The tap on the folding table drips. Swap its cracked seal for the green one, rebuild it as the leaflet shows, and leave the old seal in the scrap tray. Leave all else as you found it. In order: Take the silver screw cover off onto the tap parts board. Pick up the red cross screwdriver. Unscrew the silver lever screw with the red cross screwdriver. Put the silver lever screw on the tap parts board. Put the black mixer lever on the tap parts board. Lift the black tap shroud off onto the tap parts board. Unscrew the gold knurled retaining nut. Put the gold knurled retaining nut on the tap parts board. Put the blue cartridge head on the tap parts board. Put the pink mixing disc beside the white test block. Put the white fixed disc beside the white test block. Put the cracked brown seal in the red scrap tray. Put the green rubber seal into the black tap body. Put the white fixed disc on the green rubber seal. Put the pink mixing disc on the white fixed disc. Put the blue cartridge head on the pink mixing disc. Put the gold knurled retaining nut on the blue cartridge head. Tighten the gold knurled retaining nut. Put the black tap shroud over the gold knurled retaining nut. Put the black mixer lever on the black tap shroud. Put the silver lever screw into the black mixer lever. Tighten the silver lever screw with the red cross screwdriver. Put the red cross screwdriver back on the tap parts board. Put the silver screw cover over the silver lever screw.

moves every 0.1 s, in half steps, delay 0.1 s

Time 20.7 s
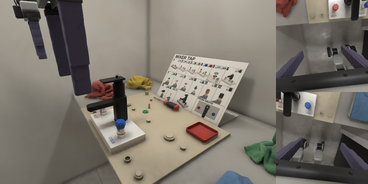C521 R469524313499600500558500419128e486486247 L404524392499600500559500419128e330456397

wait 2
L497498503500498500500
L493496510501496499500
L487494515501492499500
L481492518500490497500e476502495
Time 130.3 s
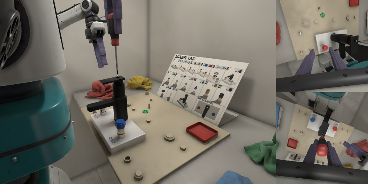C521 R479502383501600501436500577029e489434307 L457539416518594471550466421050e375497448

R499500499500586500500e496500504
R499500499500586500500e500502503
R500500500500586500500e501502504
R500500500500586500500e503502506
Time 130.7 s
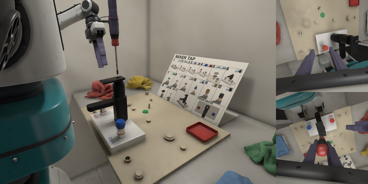C521 R480502383501600500496500600029e488434307 L457539416518594471550466421050e375497448

R500500500500586500500e498500504
R499498501500586500500e497500503
R499498501500566500500
R501500501499530501500
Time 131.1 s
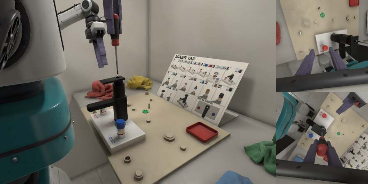C521 R480502383501600499559500581029e488434308 L457539416518594471550466421050e375497448

R500500500500508500500
hold
hold
hold
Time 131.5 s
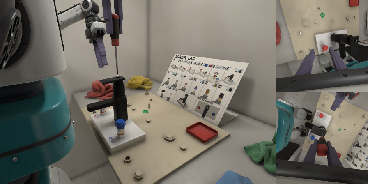C521 R480502383501600499569500572029e487433308 L457539416518594471550466421050e375497448

hold
R500500500
R500502500
R501506499
R501506499
R500504500
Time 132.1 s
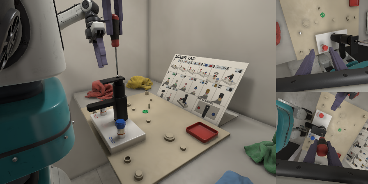C521 R480503383501600499569500572029e487433308 L457539416518594471550466421050e375497448

R500504500
R500506500
R500508500
hold
R500506500
hold
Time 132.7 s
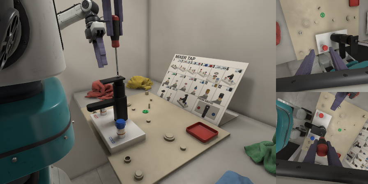C521 R480503383501600499569500572029e488433308 L457539416518594471550466421050e375497448

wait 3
R500508500
hold
R501508501499486501500
R501510501499464501500
R500510500500448500500
R500508500500442500500
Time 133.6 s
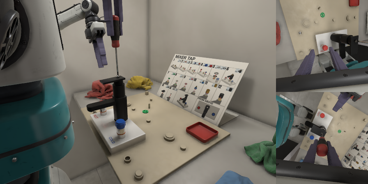C521 R480503383501600499560500580029e489434308 L457539416518594471550466421050e375497448

R500508500500440500500
R500508500500440500500
R501510501499442501500
R501508501499442501500
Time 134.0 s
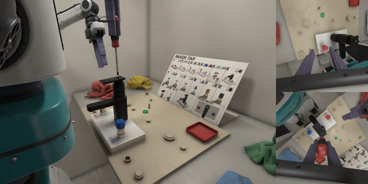C521 R480503383502600500519500598029e494437309 L457539416518594471550466421050e375497448

R500508500500442500500
R500508500500442500500
R499508499500442500500
R499508499500442500500
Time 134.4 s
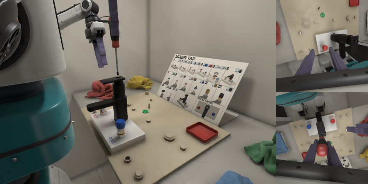C521 R480504383501600500476500597029e499440310 L457539416518594471550466421050e375497448

R499508499500440500500
R501508501499440501500
R501510501499442501500
R501508501499442501500
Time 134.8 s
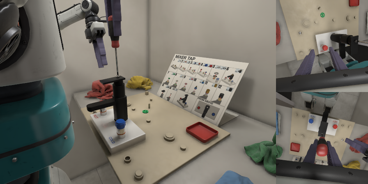C521 R479504383501600501437500577029e503443311 L457539416518594471550466421050e375497448

R499508499500442500500
R499508499500442500500
R499508499500440500500
R501508501499440501500
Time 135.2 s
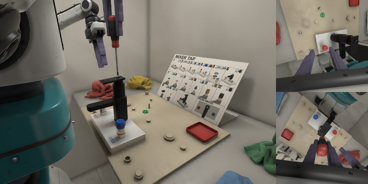C521 R479504383501600502410500543029e506446312 L457539416518594471550466421050e375497448

R501510501499442501500
R499508499500442500500
R499508499500442500500
R501508501499442501500
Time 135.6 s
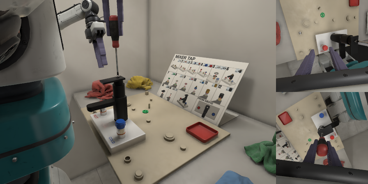C521 R479504383500600502400500500029e509450314 L457539416518594471550466421050e375497448

R501508501499442501500
R499508499500440500500
R499508499500440500500
R497508500499442499500
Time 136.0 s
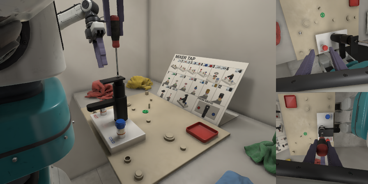C521 R479504382499600502410500457029e511453315 L457539416518594471550466421050e375497448

R500508503497442500500
R501508501499442501500
R500508500499442501500
R499510499500440500500
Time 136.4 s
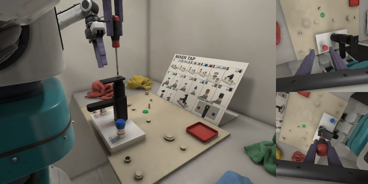C521 R479504382499600501436500423029e512457317 L457539416518594471550466421050e375497448

R499508499500440500500
R499508499500442500500
R501508501499442501500
R501508501499442501500
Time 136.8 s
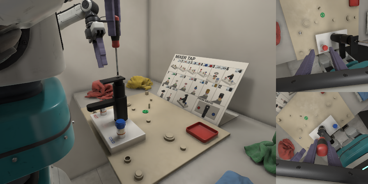C521 R479504382499600501476501403029e514460319 L457539416518594471550466421050e375497448

R499508499500442500500
R500508500500440500500
R500508503497440500500
R500508503497442500500
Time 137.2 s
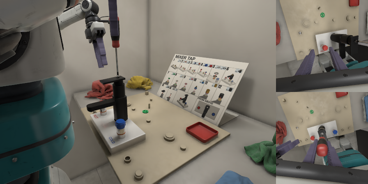C521 R479504382499600500520501402029e514462320 L457539416518594471550466421050e375497448

R500508500500442500500
R499508499500442500500
R499508499500442500500
R499508499500442500500
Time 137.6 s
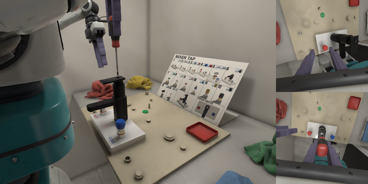C521 R480504382499600499560500420029e514465322 L457539416518594471550466421050e375497448

R501508501499440501500
R503508500499440501500
R501508501499442501500
R500508500500442500500
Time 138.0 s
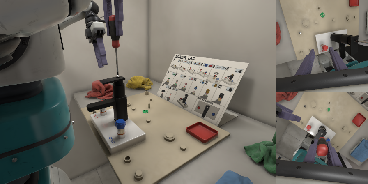C521 R480504382499600499588500453029e515467324 L457539416518594471550466421050e375497448

R500502500500456500500
R500498500500484500500
R500496500500502500500
R499498499500508500500
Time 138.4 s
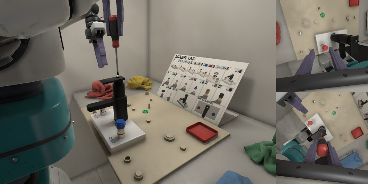C521 R480503382499600499598500481029e515469324 L457539416518594471550466421050e375497448

R500498500500508500500
R500496500
R500496500
R500494500
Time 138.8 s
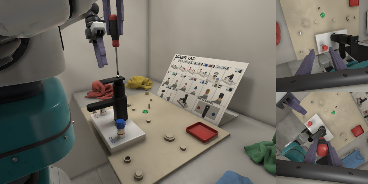C521 R480503382499600499597501476029e515468324 L457539416518594471550466421050e375497448

hold
hold
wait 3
R500498500
Re497490497
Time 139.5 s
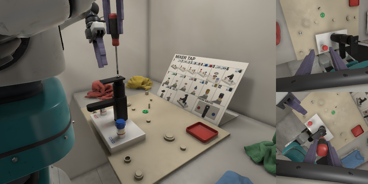C521 R480502382499600499597500476029e514468324 L457539416518594471550466421050e375497448

R499500501499518499500e493472487
R500500500500550500500e489450474
R499498501500572500500e485436464
R501498499501578501500e482440467
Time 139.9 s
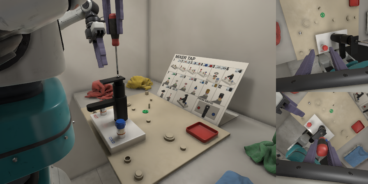C521 R480502382500600498591500459029e513462321 L457539416518594471550466421050e375497448

R501500499501580501500e486460477
R500500500500580500500e489478486
R500500500500578500500e489482491
R499500501500578500500e490482490
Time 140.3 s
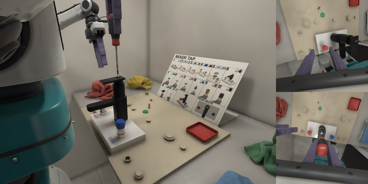C521 R480502382499600499551500414029e510452316 L457539416518594471550466421050e375497448

R499500501500578500500e490480490
R500498500500578500500e487480490
R500500500500578500500e486482488
R500500500500578500500
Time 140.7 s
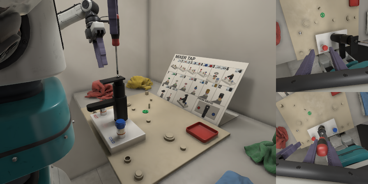C521 R479502382498600500493500400029e507448314 L457539416518594471550466421050e375497448

R500498500500578500500
R500498500500578500500
R499498499501580499500
R499500499501580499500
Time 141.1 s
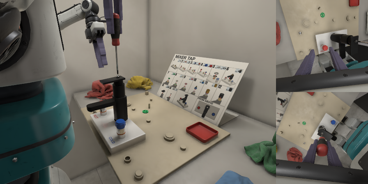C521 R479502382499600501438500422029e504444312 L457539416518594471550466421050e375497448

R501500501500578500500
R501498501500578500500
R501498501500578500500
R500500500500578500500
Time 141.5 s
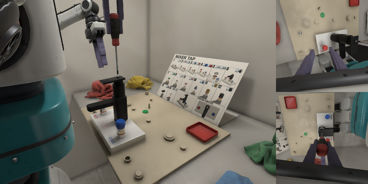C521 R479502382500600501404500471029e500440310 L457539416518594471550466421050e375497448

R500500500500578500500
R500500500500580500500e469480494
R500498500500580500500
R501498501500578500500
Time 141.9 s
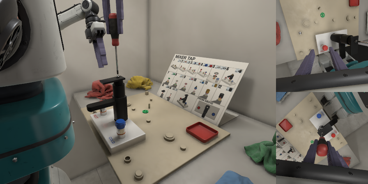C521 R479502383500600501405500532029e494437308 L457539416518594471550466421050e375497448

R503500500500578500500
R501500499500578500500e479490498
R499500501499578499500e486494500
R499500501499578499500e494500503
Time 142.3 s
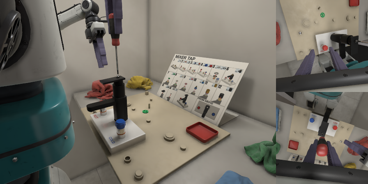C521 R480502383501600501440500580029e489434308 L457539416518594471550466421050e375497448

R501500499500560500500e499500499
R499500499500528500500e500500497
R499498499500508500500
hold
